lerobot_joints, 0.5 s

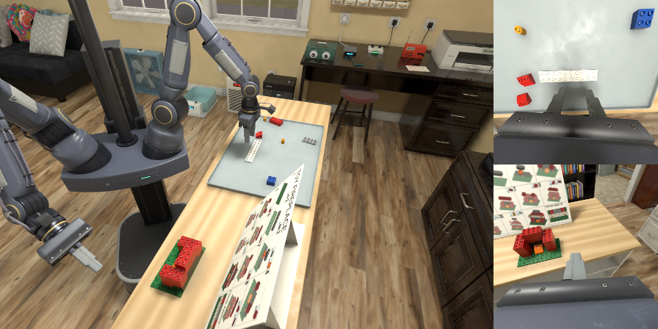R joints -19 41 -20 108 -66 -32 32, 578 -46 127, 61 59 -53, 69 -72 0, 0. L joints 58 -2 -18 123 -8 40 -23, 122 495 97, 0 0 -100, 75 -66 1, 41. Torso joints 530. Base. Camera 1012 210 765, -72 22 -66, 29 96 0
{"right_j1.pos": -19.1, "right_j2.pos": 41.2, "right_j3.pos": -20.0, "right_j4.pos": 108.4, "right_j5.pos": -66.0, "right_j6.pos": -31.8, "right_j7.pos": 32.1, "right_grip.pos": 0, "left_j1.pos": 58.2, "left_j2.pos": -2.0, "left_j3.pos": -17.9, "left_j4.pos": 123.0, "left_j5.pos": -7.8, "left_j6.pos": 39.7, "left_j7.pos": -22.8, "left_grip.pos": 37, "t1.pos": 529.6, "forward.pos": 0.0, "left.pos": 0.0, "turn_left.pos": 0.0}

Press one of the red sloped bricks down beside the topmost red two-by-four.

{"right_j1.pos": -19.1, "right_j2.pos": 41.3, "right_j3.pos": -20.0, "right_j4.pos": 108.3, "right_j5.pos": -66.0, "right_j6.pos": -31.8, "right_j7.pos": 32.1, "right_grip.pos": 1, "left_j1.pos": 69.3, "left_j2.pos": 7.5, "left_j3.pos": -28.5, "left_j4.pos": 111.0, "left_j5.pos": 8.6, "left_j6.pos": 42.8, "left_j7.pos": -37.7, "left_grip.pos": 37, "t1.pos": 529.6, "forward.pos": 0.0, "left.pos": 0.0, "turn_left.pos": 0.0}
